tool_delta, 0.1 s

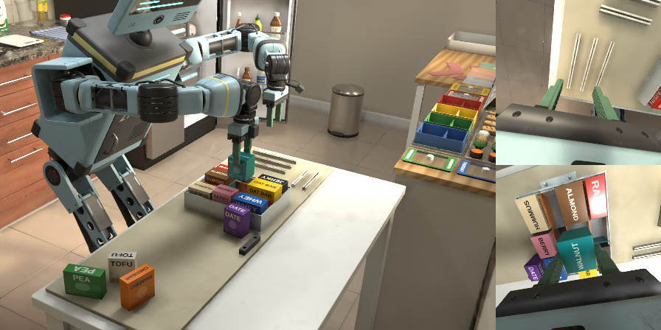R 16 708 1536, 0 100 -1, 47 1 88, 57. L 128 708 1864, 0 100 0, -48 0 -88, 56. Base. Camera 876, 2 43 90, 100 -5 0

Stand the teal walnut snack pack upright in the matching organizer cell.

R501504499499500500488 L500500500
